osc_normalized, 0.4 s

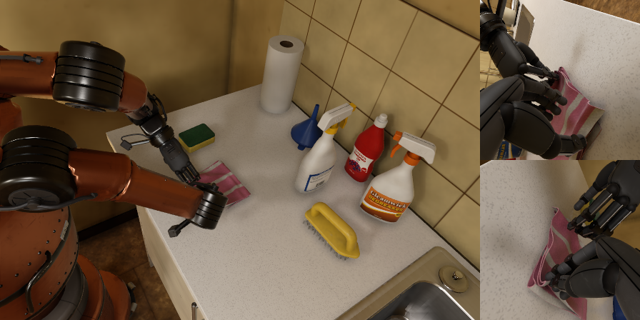R 499 196 22, 20 17 -96, -52 85 4, 0, tips 9 42 103, 16 44 106, 2 40 106, -11 38 102. L 415 269 41, 26 22 -94, -74 68 -4, 40, tips 12 -14 105, 18 -69 106, 3 -65 105, -11 -65 102. Camera 631 -304 768, -9 68 -73, 97 22 8

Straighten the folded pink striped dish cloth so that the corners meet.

[0.000, 0.000, 0.000, 0.000, 0.000, 0.000, 1.00, 0.000, 0.000, 0.000, 0.000, 0.000, 0.000, 0.000, 0.000, 0.000, 0.000, 0.000, 0.000, -0.010, 0.004, 0.029, 0.000, 0.000, 0.000, 0.00, 0.000, 0.000, 0.000, 0.000, 0.000, 0.000, 0.000, 0.000, 0.000, 0.000, 0.000, 0.000]
